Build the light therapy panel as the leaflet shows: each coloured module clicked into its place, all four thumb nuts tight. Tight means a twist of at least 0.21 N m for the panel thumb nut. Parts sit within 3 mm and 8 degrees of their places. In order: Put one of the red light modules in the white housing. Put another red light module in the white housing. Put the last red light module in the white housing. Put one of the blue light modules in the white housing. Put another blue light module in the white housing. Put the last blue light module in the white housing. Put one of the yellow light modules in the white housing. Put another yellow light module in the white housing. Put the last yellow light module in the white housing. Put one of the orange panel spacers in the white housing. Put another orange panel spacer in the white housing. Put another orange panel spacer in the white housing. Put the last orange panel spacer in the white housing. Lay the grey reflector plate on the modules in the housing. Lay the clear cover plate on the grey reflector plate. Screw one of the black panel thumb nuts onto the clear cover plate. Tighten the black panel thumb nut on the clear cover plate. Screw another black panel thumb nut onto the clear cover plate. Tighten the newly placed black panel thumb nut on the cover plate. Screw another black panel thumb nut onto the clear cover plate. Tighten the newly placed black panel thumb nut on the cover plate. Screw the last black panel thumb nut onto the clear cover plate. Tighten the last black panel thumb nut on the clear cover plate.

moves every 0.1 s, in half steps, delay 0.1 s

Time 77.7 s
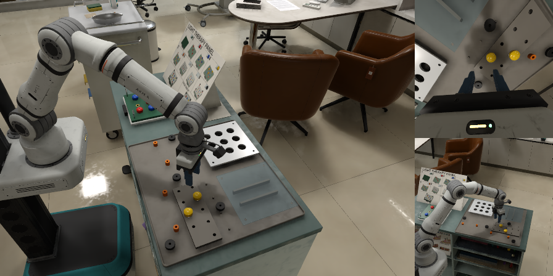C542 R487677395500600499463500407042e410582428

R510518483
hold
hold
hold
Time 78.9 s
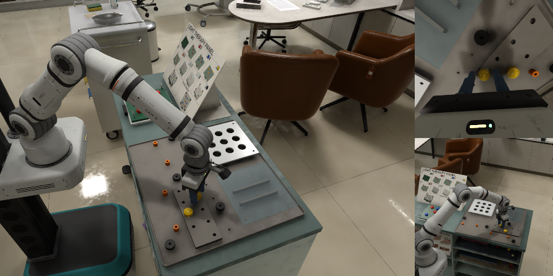C542 R490691389501600499463499407042e417589423

R500498500500500500460
R500498500500500500460
R500500500500500500460
R500500500500500500464
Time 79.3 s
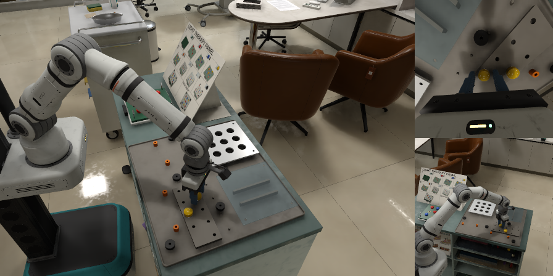C542 R490691389501600499463499407036e417589423

hold
hold
R500494500
R498472500
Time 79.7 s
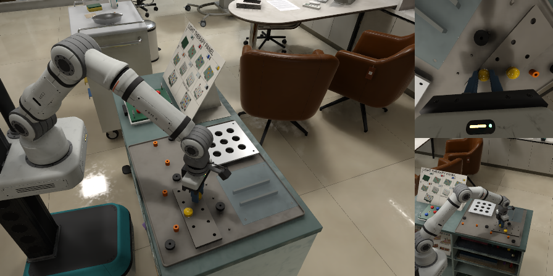C542 R490691389501600499463499407025e417589423

R496446500
R493420511
R489410527
R475436561
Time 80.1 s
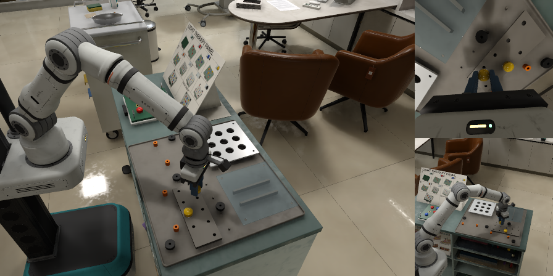C542 R489677391501600499463499407025e411582427

R462472589
R457494600
R455498600
R453498600502500500500
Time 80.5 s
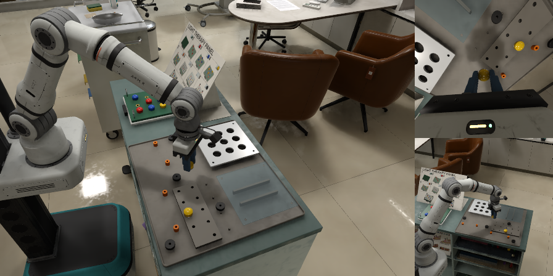C542 R482671407501600499463499407025e403576435

R454498602
R456502606
R458504606
R456502604
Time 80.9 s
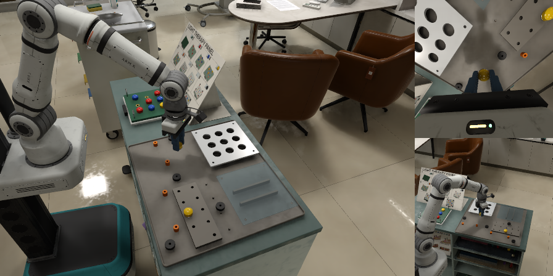C542 R472671429501600499463499407025e394569444

R453498600
R453498598
R453498596
R453498598
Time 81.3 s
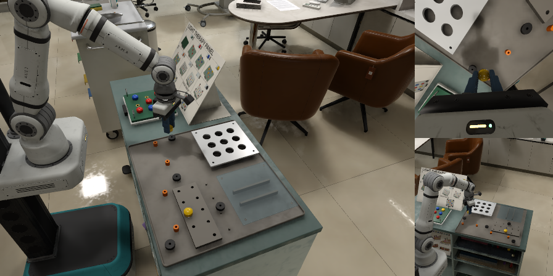C542 R462672452501600499463499407025e385565452

R451496600502502500500
R454496604
R454496606
R456496604
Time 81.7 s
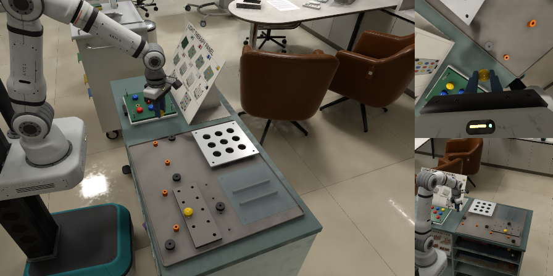C542 R452671473502600499462500408025e378563457

R458496602
R460496601
R460498605
R458500604
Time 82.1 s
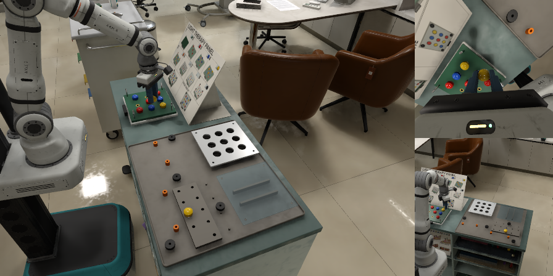C542 R442670496502600499462500408025e375563462

R457504600500502502500
R457508596
R460516591
R475530563
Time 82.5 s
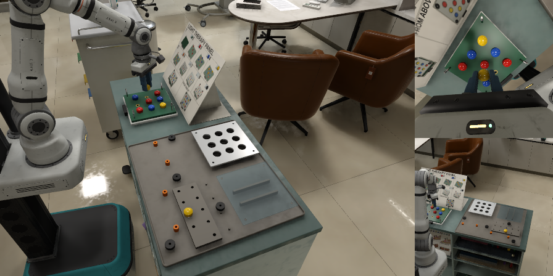C542 R433671517501600498461499408025e375564470

R490542531
R497532508
hold
hold
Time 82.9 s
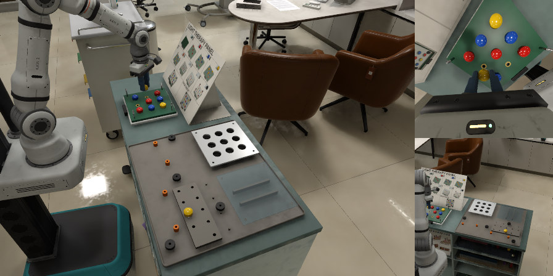C542 R429678526501600499461499408025e378566476

hold
hold
hold
R502518498
R504536498
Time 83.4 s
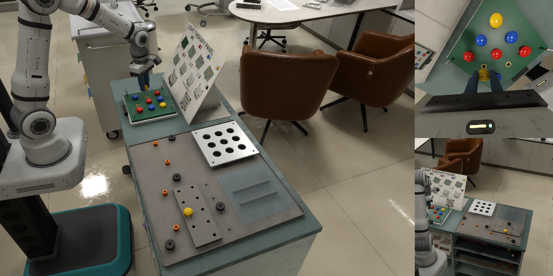C542 R429679526501600499461500408025e378567477

R504536498
R504526498
R502518498
R502518500
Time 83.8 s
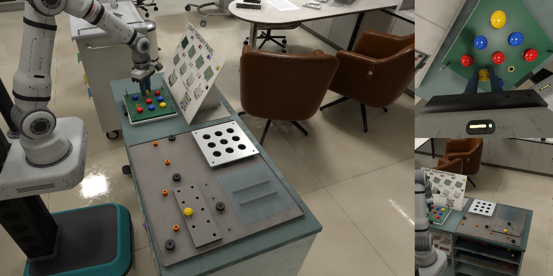C542 R430685526501600499461499408025e381568479

R500520500
R500524498
R500522498
hold
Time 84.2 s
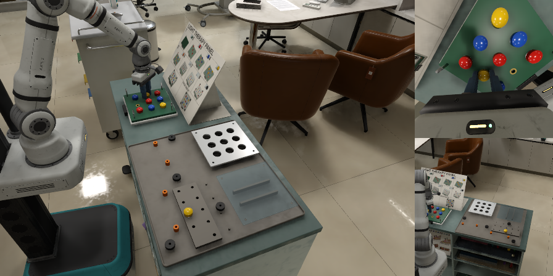C542 R430688526501600499461500408025e382569480

R502510498
R502502498
R502500498
hold
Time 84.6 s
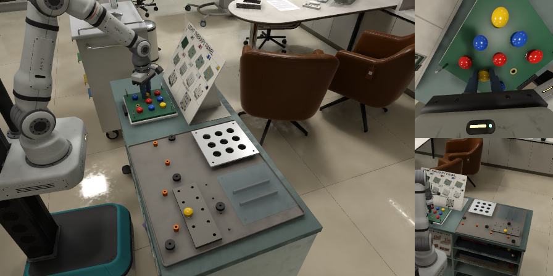C542 R430688526501600499461500408025e382569480

hold
R502500498500500500517
hold
hold
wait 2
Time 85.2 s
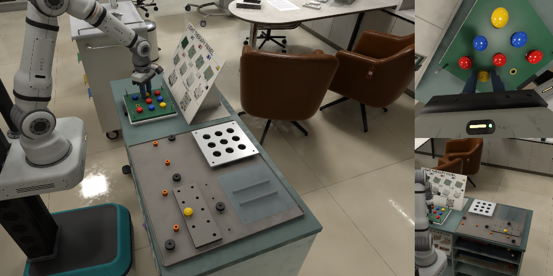C542 R430688525501600499461500408035e382569480

hold
R500486500
R500464502
R503442492
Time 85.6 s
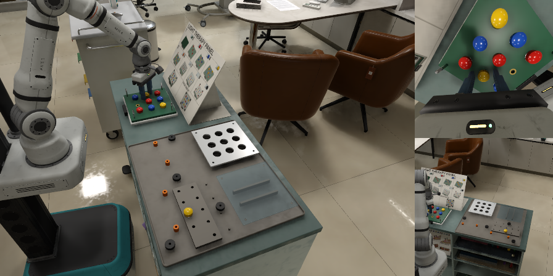C542 R430686526501600499461500408042e381568478

R507426471
R515436444
R527466420
R537492405
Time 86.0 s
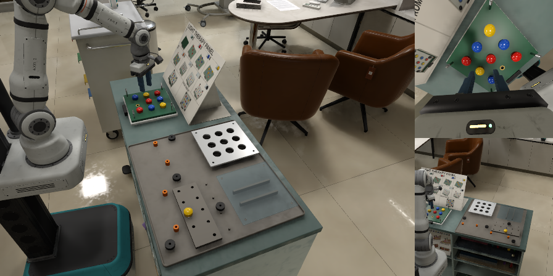C542 R432673519501600500461500408042e376565471

R541502401
R539504401
R541502403498498498500
R541502401
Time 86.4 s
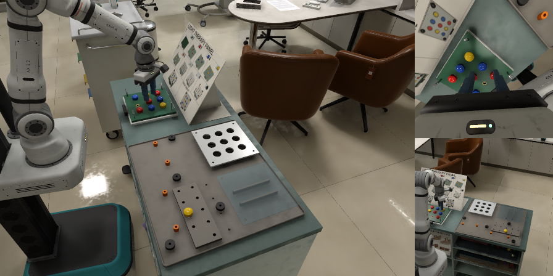C542 R440673498500600500461500408042e375563463

R536506399
R534508399
R534508399
R536506397
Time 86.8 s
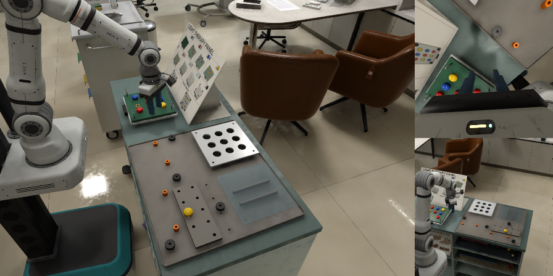C542 R449674474501600500462500408042e378563456

R536506395
R536506395
R536504397
R536502399
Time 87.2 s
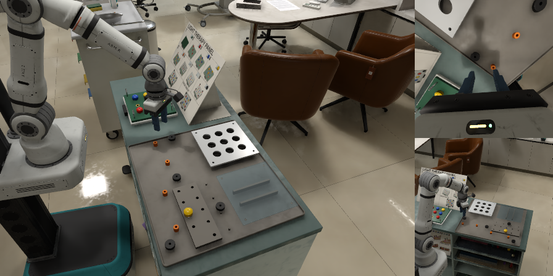C542 R456674454501600500462500408042e382564452

R534502399
R532504397
R532506397500498500500
R532506397
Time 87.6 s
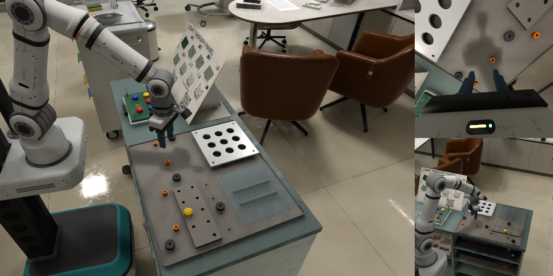C542 R463675433501600500462500408042e388566445

R536506399
R536506399
R535506401
R533504401
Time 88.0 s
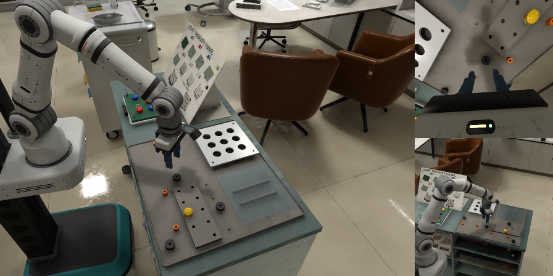C542 R471676410501600500463500407042e396571436

R533502401
R532502399
R532502399
R530510414
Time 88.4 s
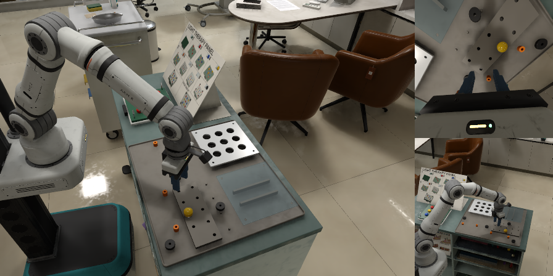C542 R479677386501600500463500407042e406580423

R525522439
R514522466
R507512487
hold
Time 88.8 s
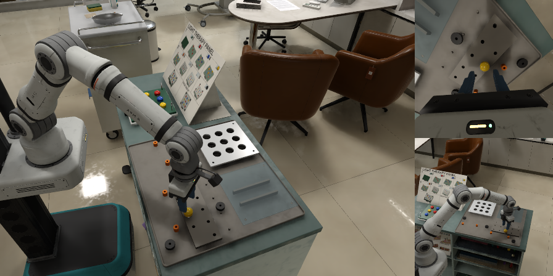C542 R483681374501600500463500407042e411586418

hold
hold
R498518498
R498538498
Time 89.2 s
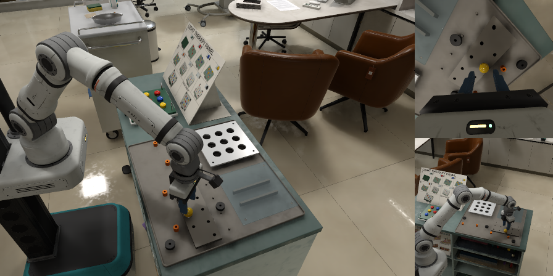C542 R483681374501600500463500407042e411586418

R502544498
R502538500
R500526500
R500514500
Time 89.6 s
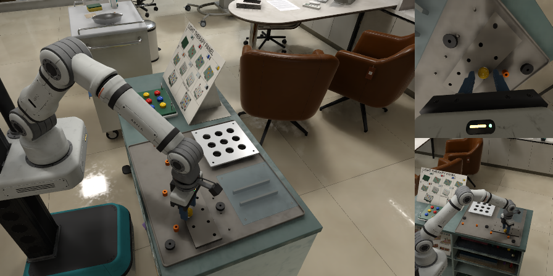C542 R483690374501600500463500407042e414589416

hold
hold
R500500500500500500460
R500500500500500500460
R500500500500500500460
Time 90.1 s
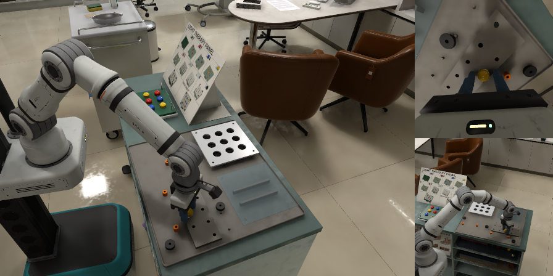C542 R483691374501600500463500407042e414589416

R500500500500500500460
hold
hold
R500494500
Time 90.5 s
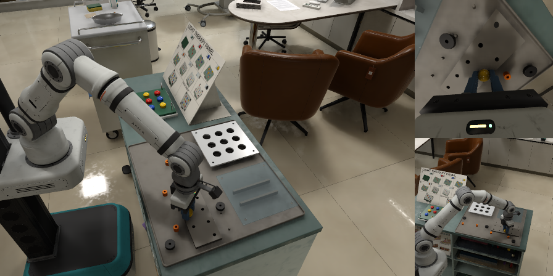C542 R483691374501600500463500407026e414589416

R502474502
R500448504
R495420511
R489408523
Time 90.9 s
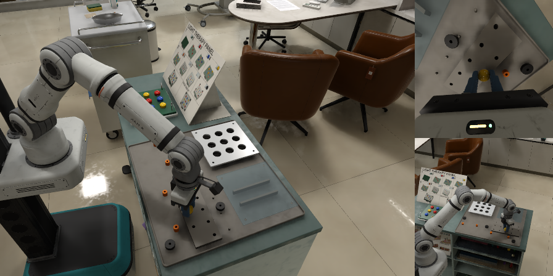C542 R484685374501600500463500407026e412587417

R474432555
R460468587
R456490602
R456496602500500500500
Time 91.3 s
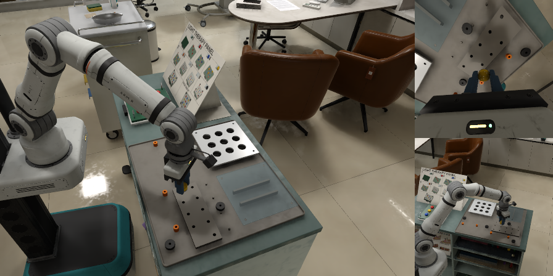C542 R477671389501600499463500407026e401575429

R455498600
R453498600
R451500600
R450502603
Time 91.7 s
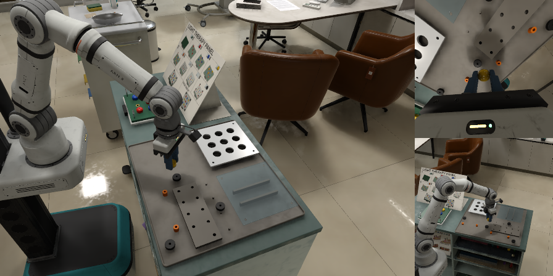C542 R469671408501600499463499407026e393569437

R450502603
R452500602
R456500602
R458500602
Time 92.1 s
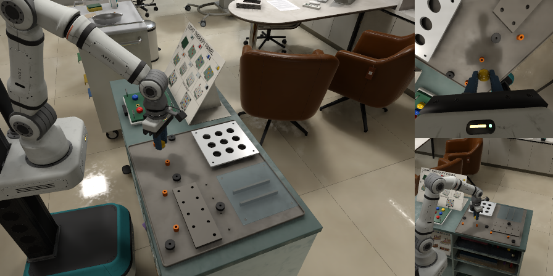C542 R458671430501600499463499407026e382564445

R457500600
R457500600502502500500
R457498598
R457498596
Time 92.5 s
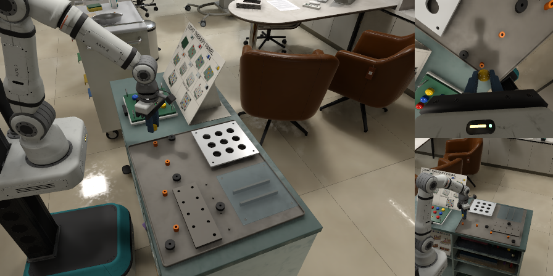C542 R448672452502600499462499407026e373562451

R455498598
R453500600
R452500602
R452500602
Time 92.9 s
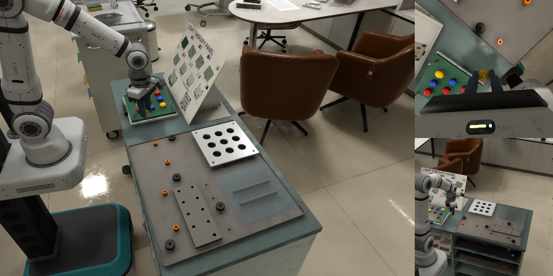C542 R438671473502600499462499408026e367561455

R456500602
R459500599
R459502599
R461510593502502502500
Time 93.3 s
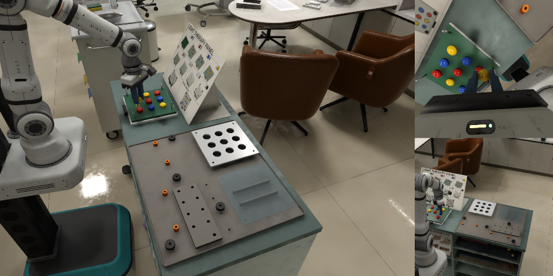C542 R428672495502600499462499408026e365561459

R473530564
R490542531
R499530510
R500510502500500500500
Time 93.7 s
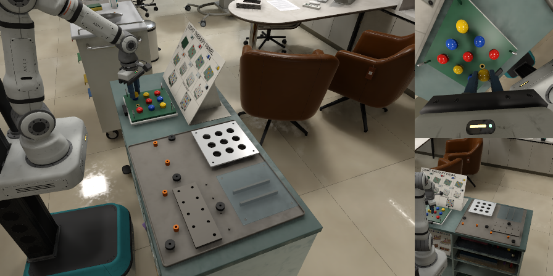C542 R422677509501600499461500408026e368562465

hold
hold
R502520502
R500536502
